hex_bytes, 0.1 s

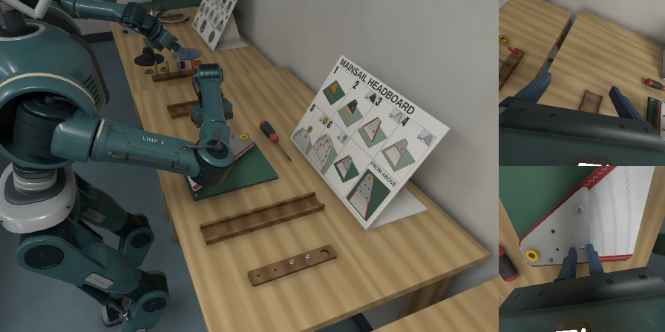R -107 640 904, -1 100 0, -86 -1 -50, 20. L -230 511 1259, 60 71 37, 52 0 -85, 110. Base. Camera 1541, 0 63 77, 100 0 0

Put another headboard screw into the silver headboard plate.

8B18137C98057FF71CC56800800800800800800012800800800
